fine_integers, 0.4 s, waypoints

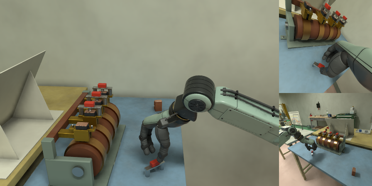R 539 -87 872, 4 3 -100, 64 -77 0, 31, tips 19 31 149, 31 81 150, 9 81 150, -13 49 80. Base. Camera 528 546 1332, 8 -92 -38, -100 -8 -1
53909,-8704,87248,-29386,-10577,-814,3080,1937,3126,14861,3074,8098,14991,863,8135,14963,-1337,4856,7989,0,0,0

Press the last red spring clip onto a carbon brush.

53796,-8715,84054,-29333,-10692,-788,3115,1951,3116,14864,3070,8142,15001,862,8118,14957,-1335,4856,8000,-1,1,0
